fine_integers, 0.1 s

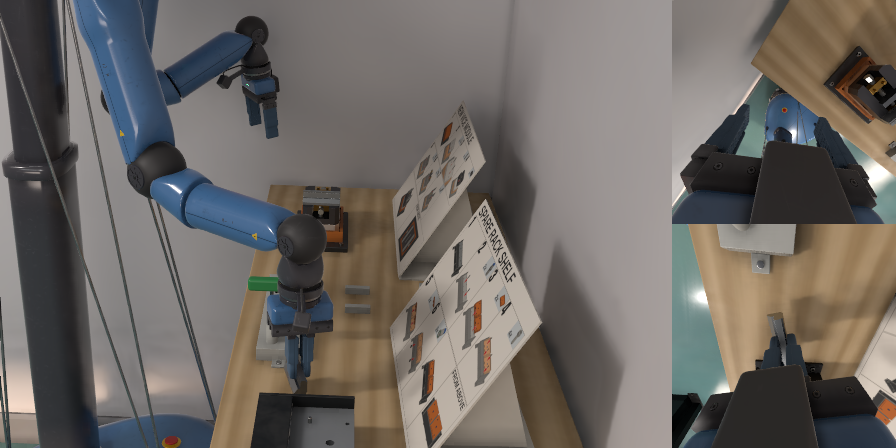R 434 -484 917, 0 0 -100, 96 27 0, 11. L 294 333 1051, 11 6 -99, 47 -88 0, 94. Base. Camera 499 -1695 1700, -1 92 -40, 100 3 4
43370,-48429,91740,18947,25034,-61,1077,29383,33344,105124,-30105,-7522,-1952,9396,0,0,0

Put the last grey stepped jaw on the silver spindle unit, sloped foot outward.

48124,-46535,92119,19059,24957,-46,0,29443,33362,105091,-30109,-7522,-1942,9396,5,-8,-1
